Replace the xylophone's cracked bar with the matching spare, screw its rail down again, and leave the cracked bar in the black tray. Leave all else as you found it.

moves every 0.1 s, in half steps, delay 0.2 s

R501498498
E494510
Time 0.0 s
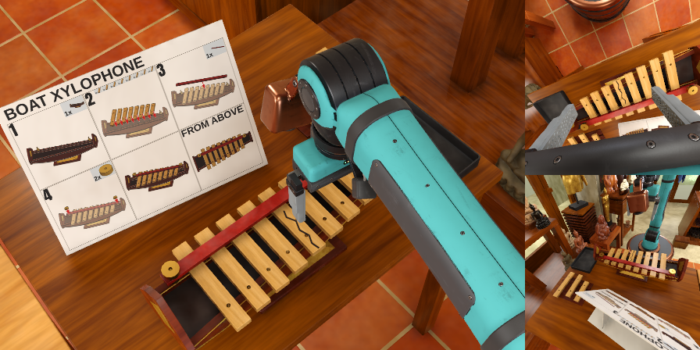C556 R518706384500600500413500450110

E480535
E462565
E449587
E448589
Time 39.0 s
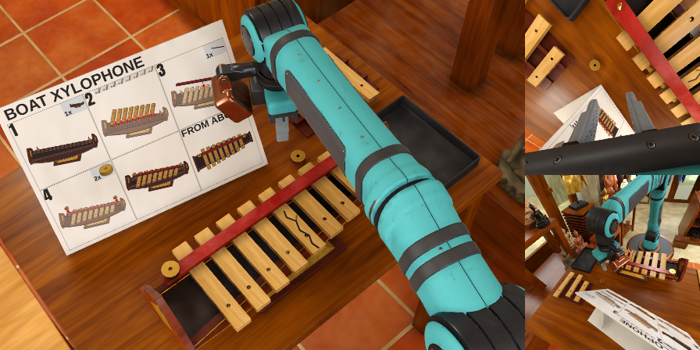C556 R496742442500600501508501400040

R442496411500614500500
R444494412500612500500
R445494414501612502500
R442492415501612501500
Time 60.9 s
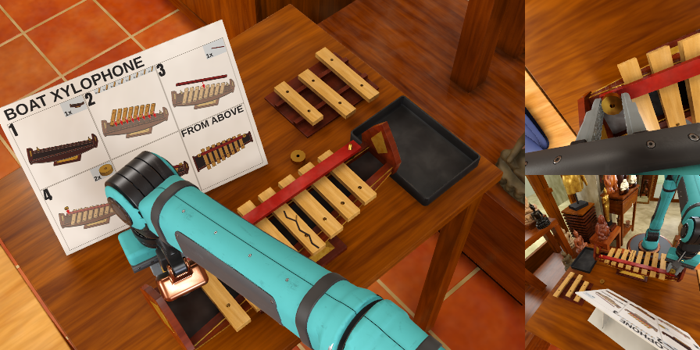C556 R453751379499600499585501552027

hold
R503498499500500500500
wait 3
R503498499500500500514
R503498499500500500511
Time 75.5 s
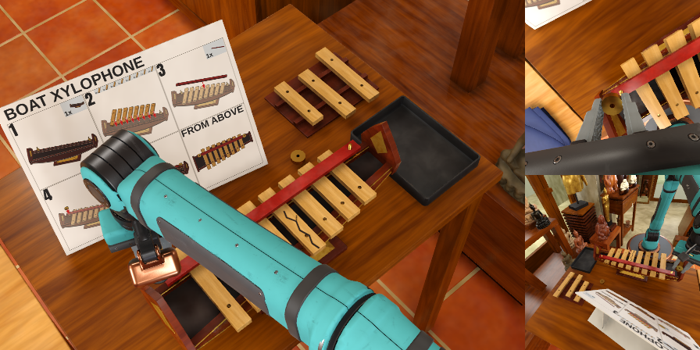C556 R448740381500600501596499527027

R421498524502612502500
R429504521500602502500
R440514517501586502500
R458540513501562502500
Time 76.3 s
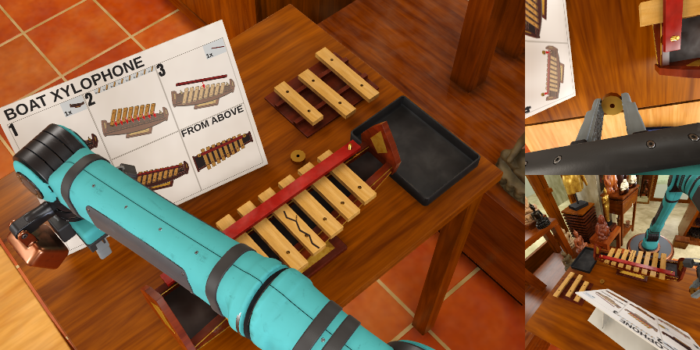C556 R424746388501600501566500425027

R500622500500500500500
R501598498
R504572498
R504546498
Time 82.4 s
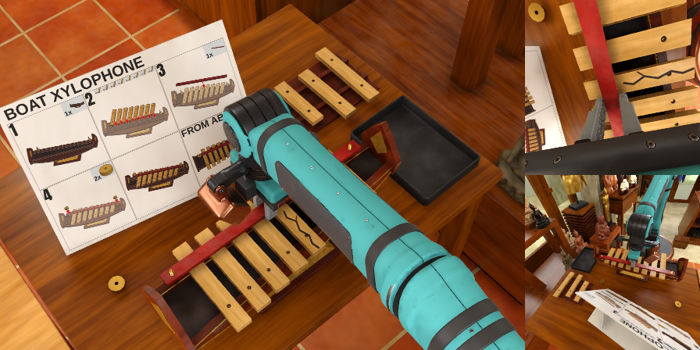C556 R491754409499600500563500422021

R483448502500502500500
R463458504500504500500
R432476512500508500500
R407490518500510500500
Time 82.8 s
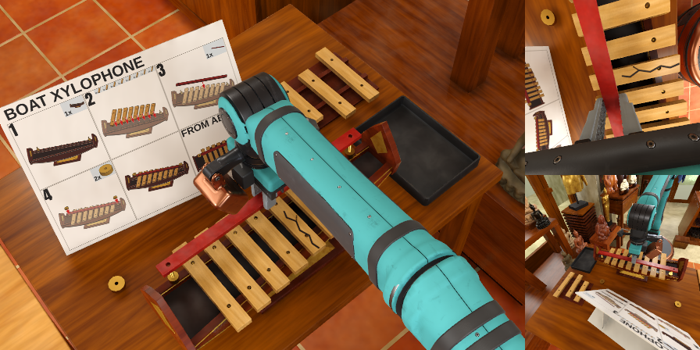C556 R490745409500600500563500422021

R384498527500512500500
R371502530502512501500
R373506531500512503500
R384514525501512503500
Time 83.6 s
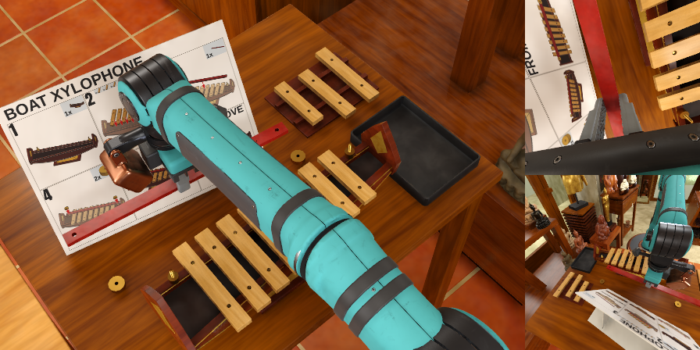C556 R453745418500600500552500415021

R500626500
R505618499
R507590500
R505562499
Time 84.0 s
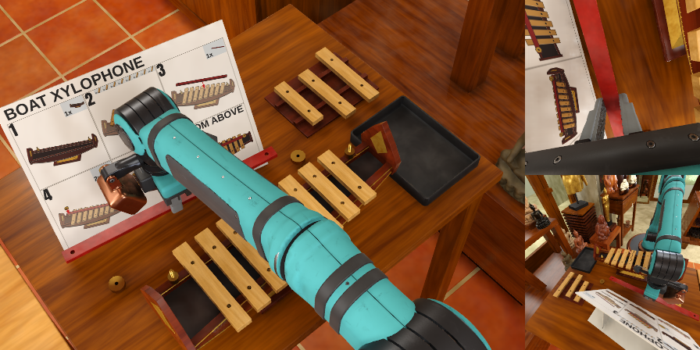C556 R449766419500600501551501414021

R503540499
R501528498
R501516498
R501506498500500500515
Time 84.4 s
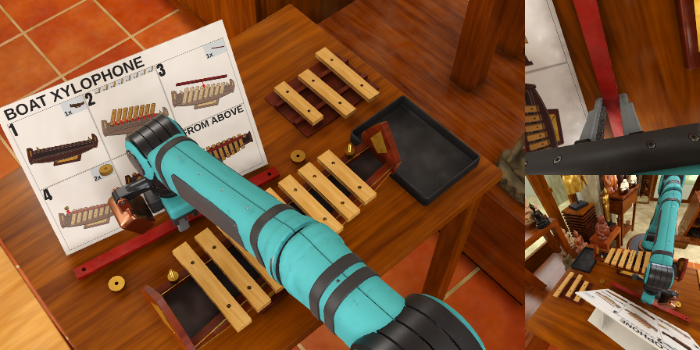C556 R450780419500600501551501414021

hold
hold
R502496501500500500500
hold
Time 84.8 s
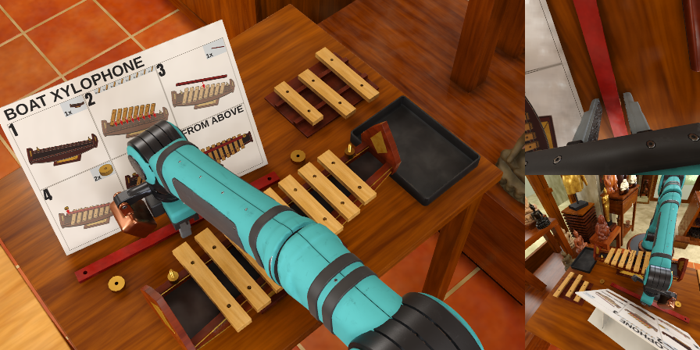C556 R449782419500600501551501414036

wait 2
R501498498
hold
R501484498
R500460500
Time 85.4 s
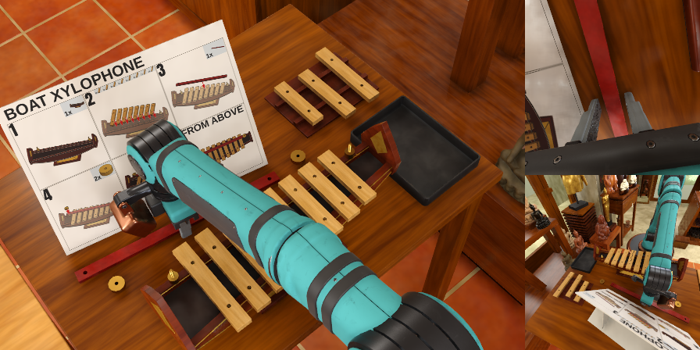C556 R449782419500600501551501414036

R501424498
R504392498
R504368498
R505356499498502499500
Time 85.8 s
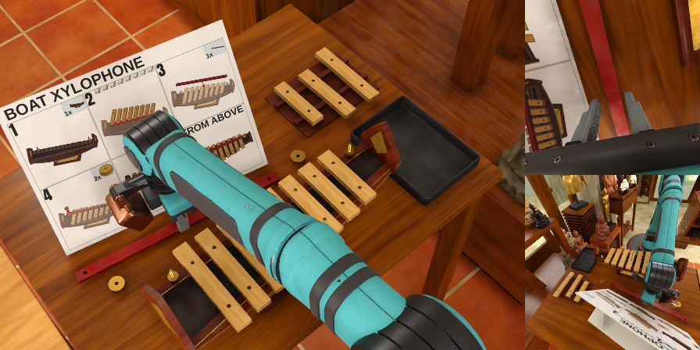C556 R449774419500600501551501414036

R512366495498510499503
R526388492500520500500
R550422484500538500497
R577454477500558500500
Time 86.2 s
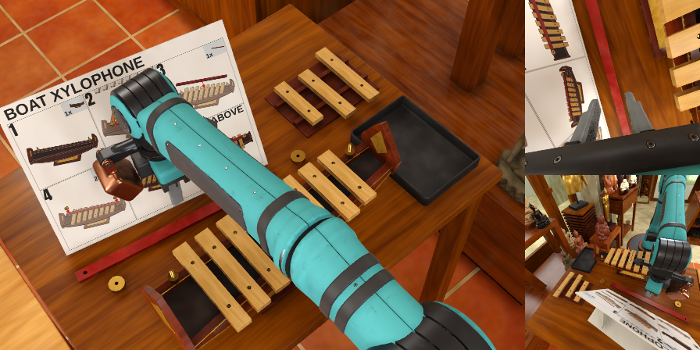C556 R450750419500600500548500412039

R600480472500578500500
R618492467500592500500
R630496465500602500500
R635496462500604500500
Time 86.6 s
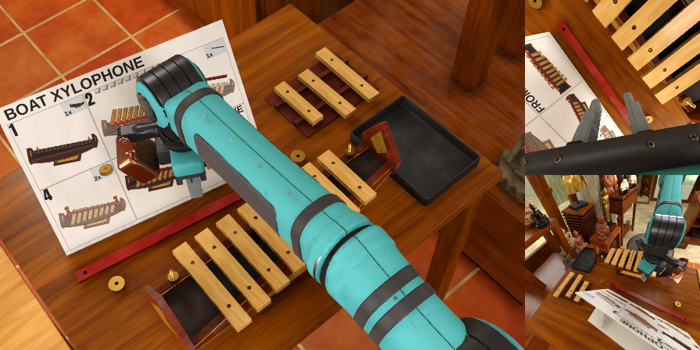C556 R464742415500600500511500401034

R630498464500600500500
R616498468500590500500
R597504474500574500500
R573514479500556500500
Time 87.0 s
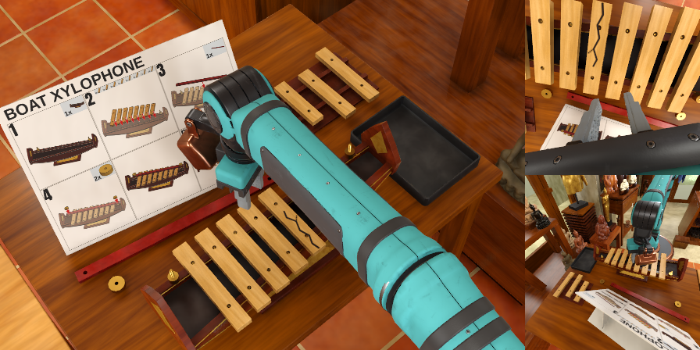C556 R488742408500600500449500414034

R548528485502538499500
R524540492501520499500
R508538497
hold
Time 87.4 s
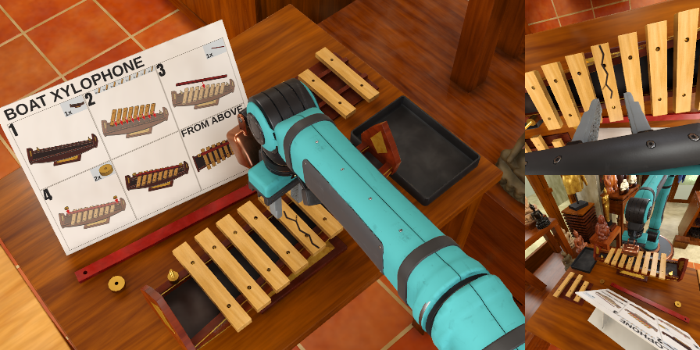C556 R500746405499600500423500436034

hold
R501496498500500500500
R501498498
hold
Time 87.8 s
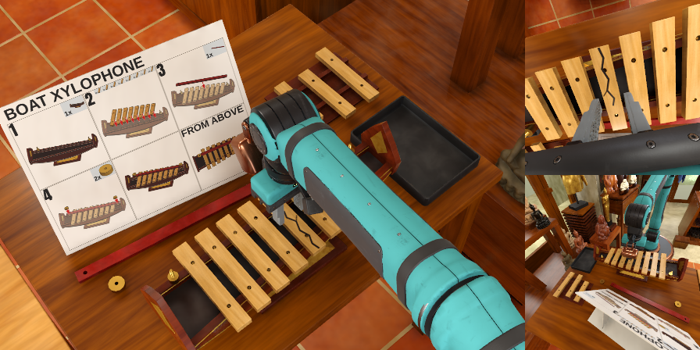C556 R501750405500600501422500437034

R502506497
R504522498498500499500
R505534497
R504540498
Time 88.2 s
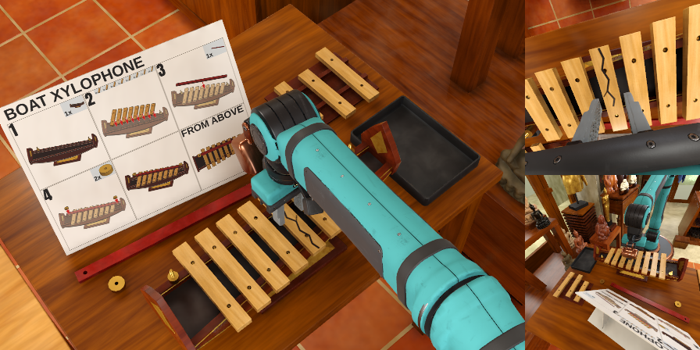C556 R501751405500600500422500437034

R502528497
R501514498
hold
hold
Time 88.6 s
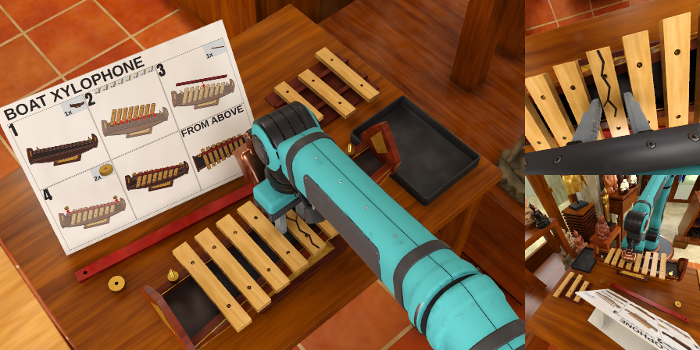C556 R501757405501600499422500437034

R501498498500500500488
hold
hold
hold
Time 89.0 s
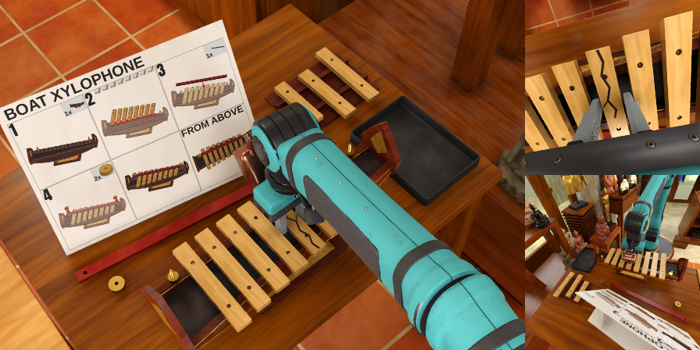C556 R501757405501600499422500437027

hold
R501496498500500500493
hold
R501496498500500500504
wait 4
R501484498502500501500
R501468498
R501450498
R504436498
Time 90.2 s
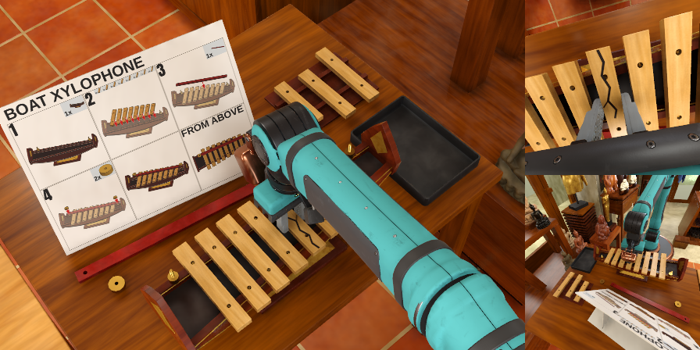C556 R501757405500600499422500437027

R512414504
R523394513
R545398531
R568418549
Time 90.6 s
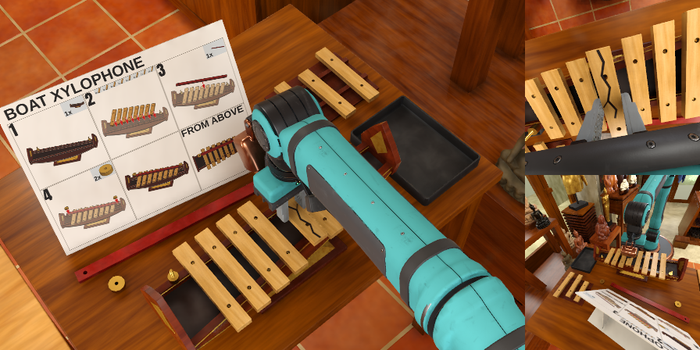C556 R502746405500600500422500437027

R593450567
R611472576
R618488577501500498500
R622492575
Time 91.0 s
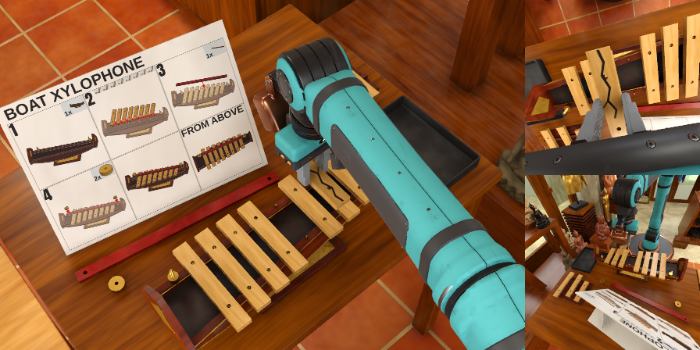C556 R513731413500600500422500437027

R621494576
R621496579
R620500581
R621502579
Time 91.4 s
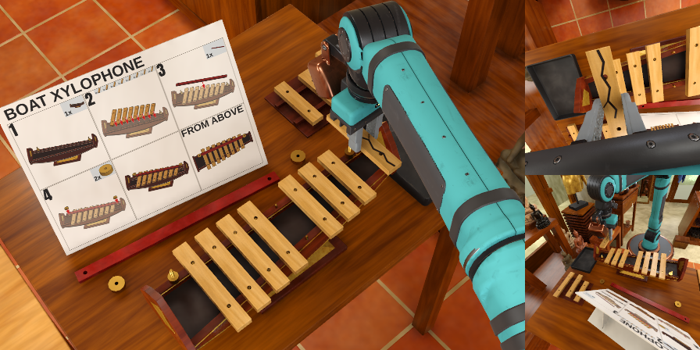C556 R534729427499600500422500437027

R615512574
R604522568
R580546554
R555564537
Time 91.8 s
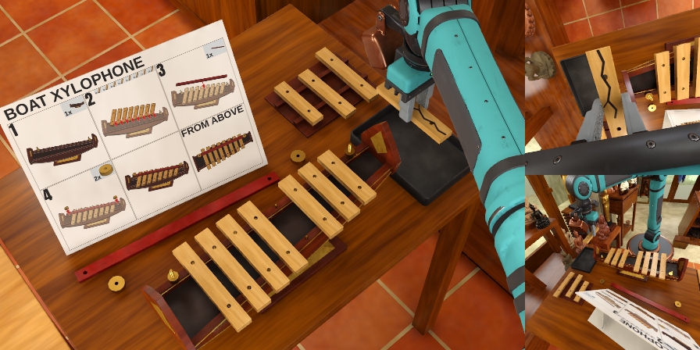C556 R556730442499600500422500437027

R529568518
R512554507
R503530500
R500512497
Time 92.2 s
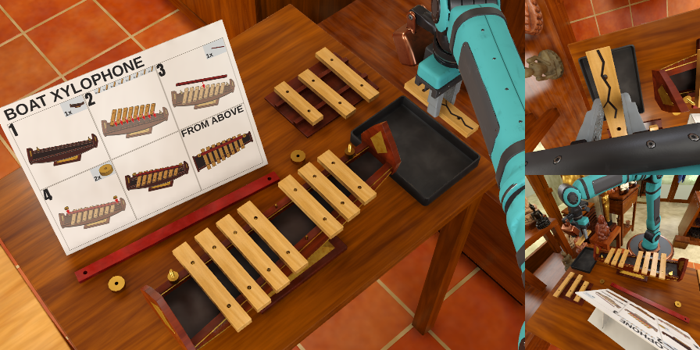C556 R568740450500600500422500437027

R500500497
hold
hold
R495518503
R487542510
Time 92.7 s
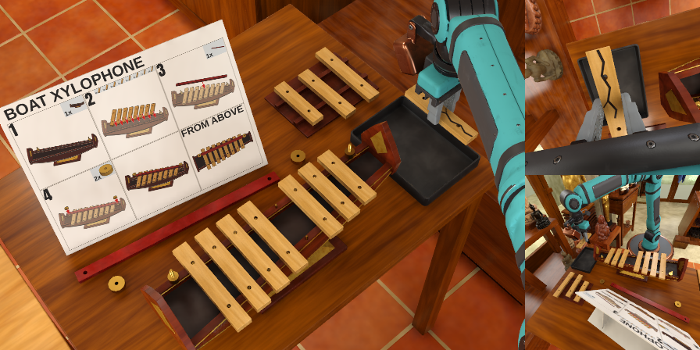C556 R568744450500600500422500437027

R481568518
R478580524500498500500
R478582524
R477584522
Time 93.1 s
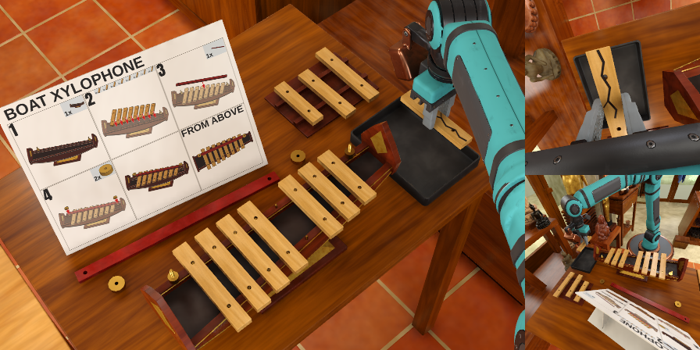C556 R567749452500600500422500437027

R480584518
R483582515
R491574508
R495558503
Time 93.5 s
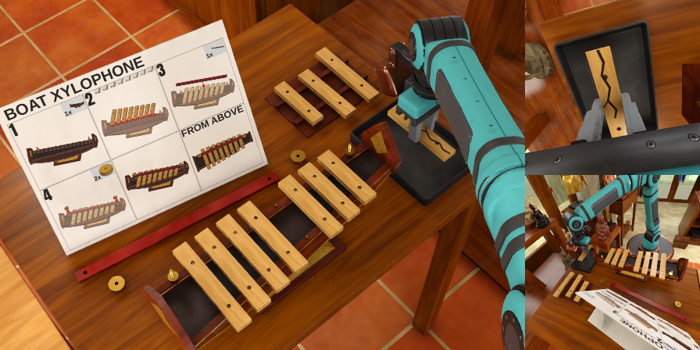C556 R563767457500600500423500437027

R498544499
R500532497
R500516497
R500504497500500500514
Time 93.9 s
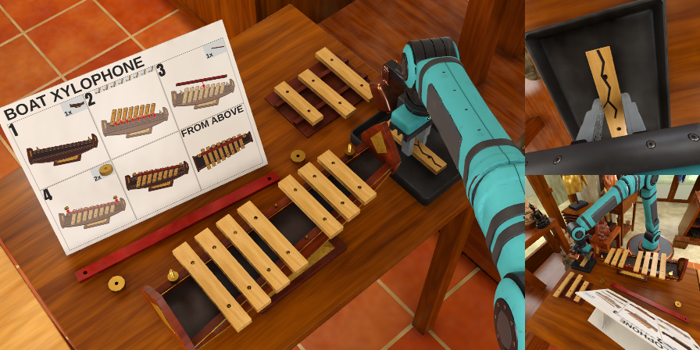C556 R561779458500600500423500437027

R500500497500500500511
hold
hold
hold
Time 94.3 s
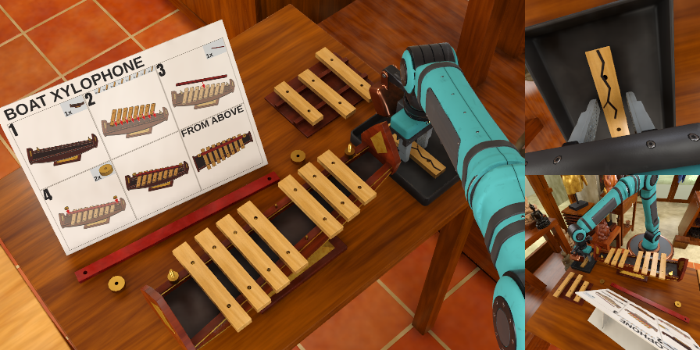C556 R561782458500600500423500437038

hold
hold
hold
R498496496
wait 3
R500472497
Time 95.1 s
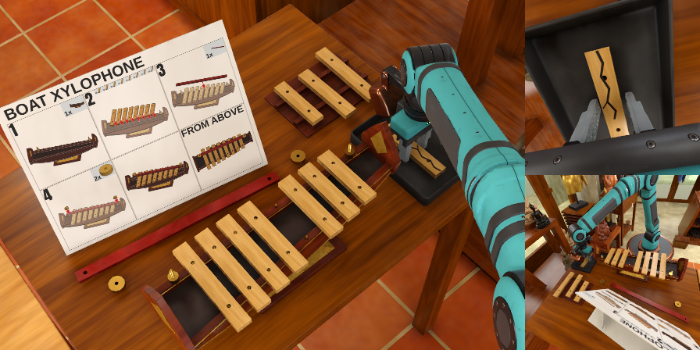C556 R561782458500600500423500437038

R500446497
R497412500
R493398505500500500497
R475408521
R454430537
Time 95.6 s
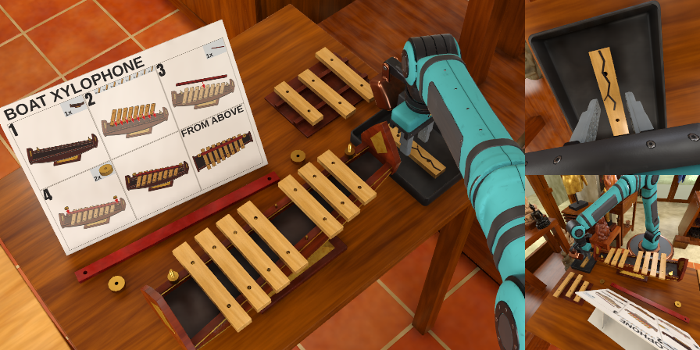C556 R561774458500600500423500437038

R425462563500498500500
R407482582
R394490592
R391492594
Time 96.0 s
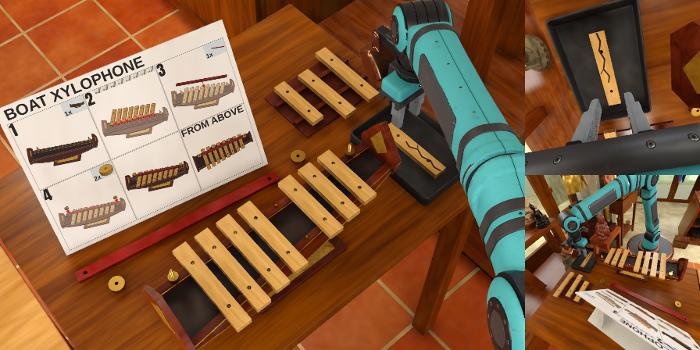C556 R554760464500600500423500436035

R391492591
R395498589
R411512577
R433526559
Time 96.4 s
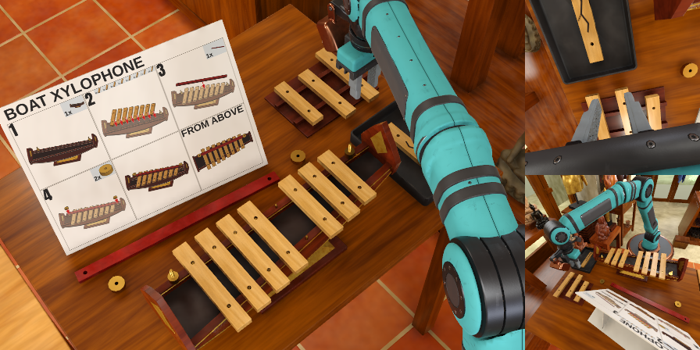C556 R535759481500600500423500436035

R461538535
R480538515
R492526501
R497510497
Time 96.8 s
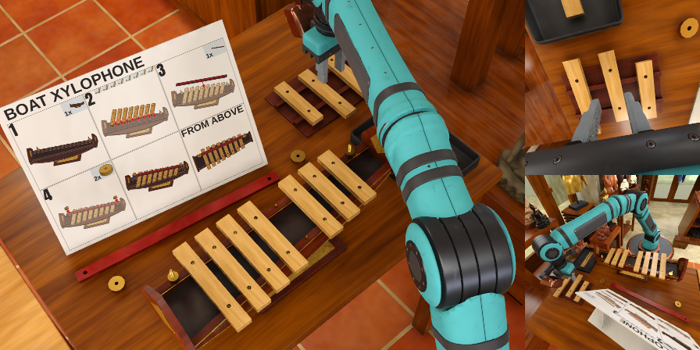C556 R522763493500600500423500436035

hold
hold
R500516497
R498532496
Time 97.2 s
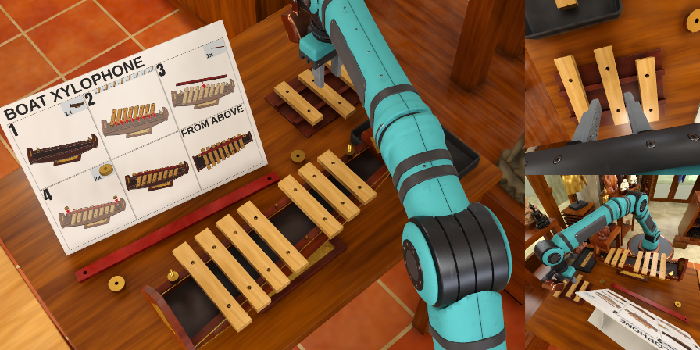C556 R521767494500600500423500436035

R498544496
R497542497
R500538497
R500532497
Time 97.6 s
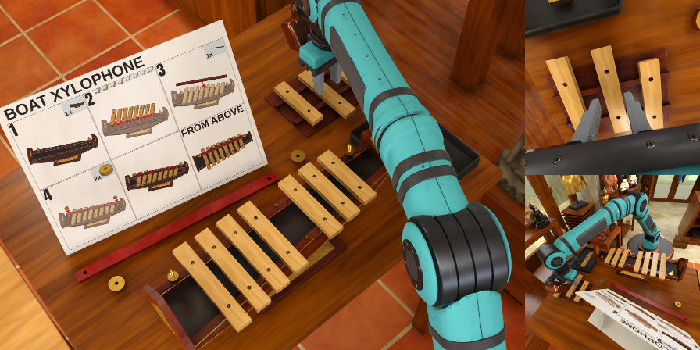C556 R521773494500600500423500436035

R501518496
R500506497
hold
hold
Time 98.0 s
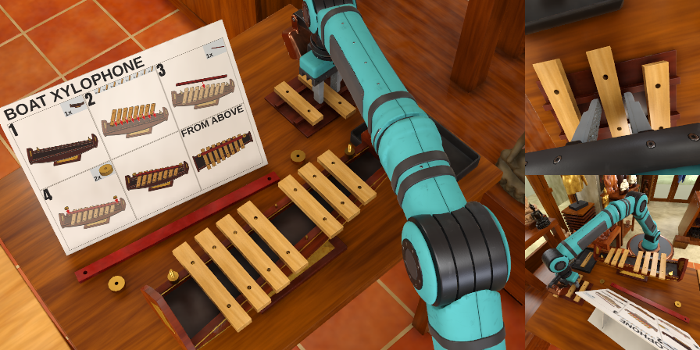C556 R521779494500600500423500436035

R500496497501498498487
hold
hold
hold
hold
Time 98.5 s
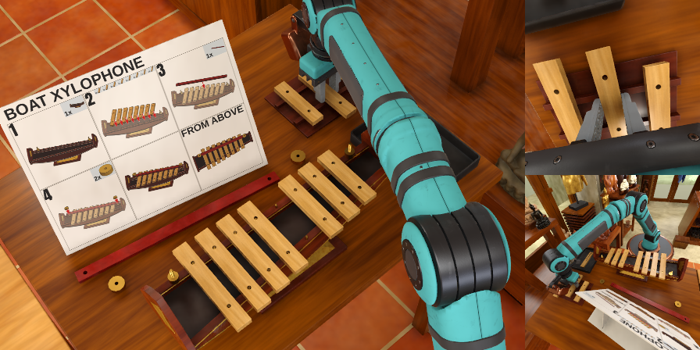C556 R521779494501600500424501435027

R500496497500500500493
hold
R500496497500500500504
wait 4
R498478499
R498456496
R496424492
R494404482
R490382465
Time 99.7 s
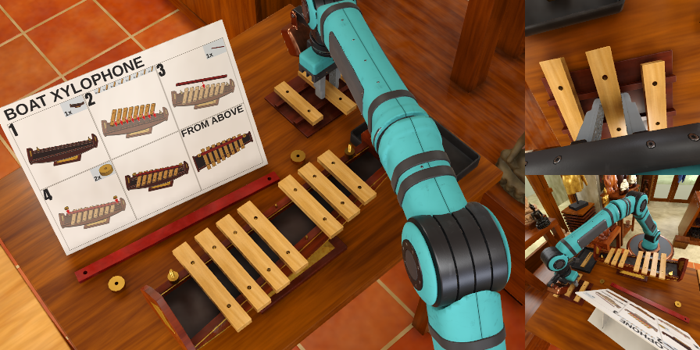C556 R521774493501600500424501435027

R485372443499500502500
R481366426
R479370414
R476386401
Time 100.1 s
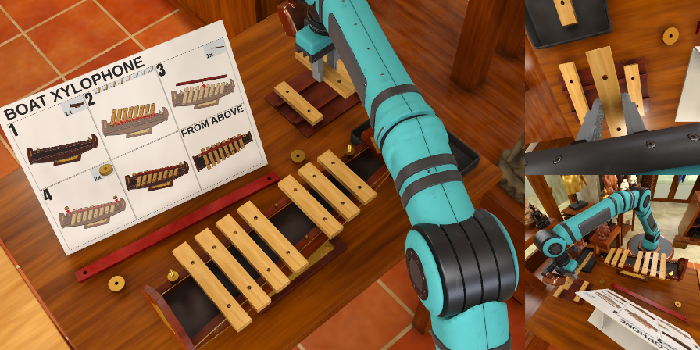C556 R519754487500600500424500435027

R475406384500502500500
R472442369
R471474358
R469502352
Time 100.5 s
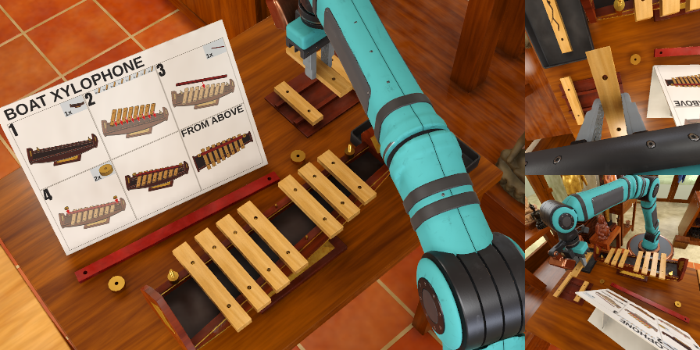C556 R514734468500600500424500436027

R466512350500502500500
R467514348
R467512348
R469512348499502502500
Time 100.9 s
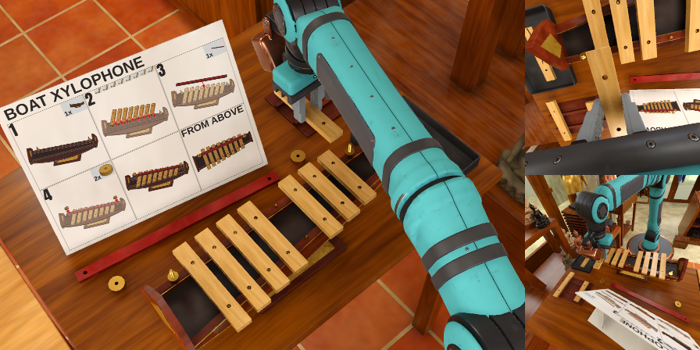C556 R509735442500600501423501436027

R471516355
R477528376
R482544401
R488560439
